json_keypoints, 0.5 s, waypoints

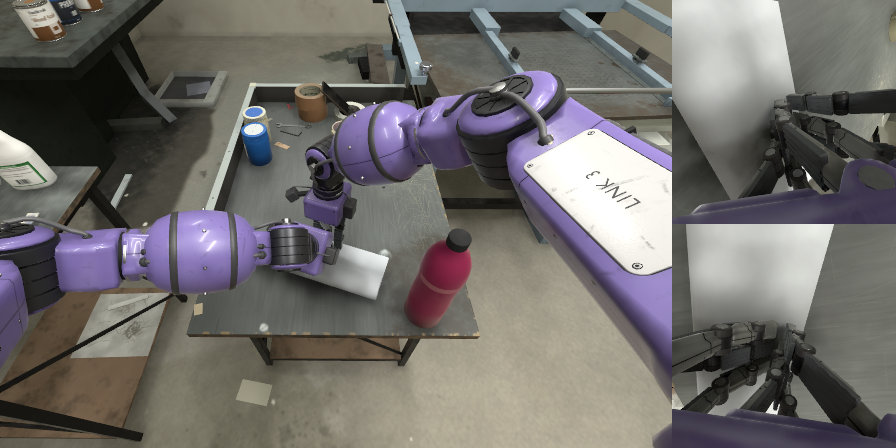R 626 24 745, -7 2 -100, 93 -35 -7, 0. L 599 34 745, 54 -20 -82, 77 -28 58, 0. Camera 168 1 1377, 63 0 -78, 1 -100 0
{"right": {"points": [633.7, 21.3, 864.9, 616.5, 27.6, 745.9, 635.1, 20.6, 744.5]}, "left": {"points": [533.6, 57.5, 843.6, 606.2, 30.9, 751.2, 590.9, 36.6, 739.7]}}

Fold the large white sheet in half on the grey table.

{"right": {"points": [634.0, 21.1, 854.6, 616.9, 27.4, 735.6, 635.6, 20.4, 734.2]}, "left": {"points": [533.5, 57.9, 843.3, 606.1, 31.4, 751.0, 590.8, 37.1, 739.5]}}
